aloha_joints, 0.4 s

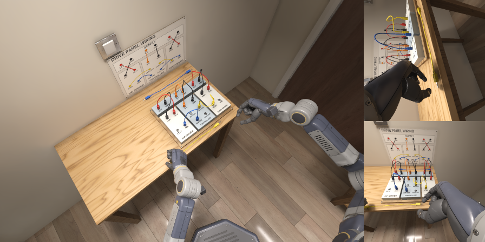R joints 57 69 -71 89 77 -60 35, 584 -194 189, 1 55 -83, 100 -1 0, 10, tips 15 29 124, 15 65 126, 7 43 74, -10 40 66, -22 39 60. L joints 27 23 -59 98 -14 -67 -18, 557 134 43, 43 55 -72, -77 64 3, 10, tips 15 -29 124, 16 -65 126, 7 -44 74, -10 -40 66, -21 -39 59. Torso joints 553. Base. Camera 272 141 957, 44 -12 -89, -32 -95 -3
[0.472, 0.403, -1.028, 1.703, -0.237, -1.169, -0.309, 0.10, 0.015, -0.029, 0.124, 0.016, -0.065, 0.126, 0.007, -0.044, 0.074, -0.010, -0.040, 0.066, -0.021, -0.039, 0.059, 0.996, 1.201, -1.238, 1.546, 1.341, -1.042, 0.615, 0.11, 0.015, 0.029, 0.124, 0.015, 0.065, 0.126, 0.007, 0.043, 0.074, -0.010, 0.040, 0.066, -0.022, 0.039, 0.060, 0.553, 0.000, 0.000, 0.000]

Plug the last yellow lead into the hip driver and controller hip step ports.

[0.214, 0.515, -0.961, 1.549, -0.440, -1.417, 0.057, 0.11, 0.015, -0.029, 0.125, 0.016, -0.065, 0.126, 0.007, -0.044, 0.075, -0.010, -0.040, 0.067, -0.022, -0.039, 0.060, 0.996, 1.201, -1.238, 1.546, 1.342, -1.042, 0.614, 0.11, 0.015, 0.029, 0.125, 0.015, 0.065, 0.126, 0.007, 0.043, 0.073, -0.010, 0.040, 0.066, -0.021, 0.039, 0.060, 0.553, 0.000, 0.000, 0.000]
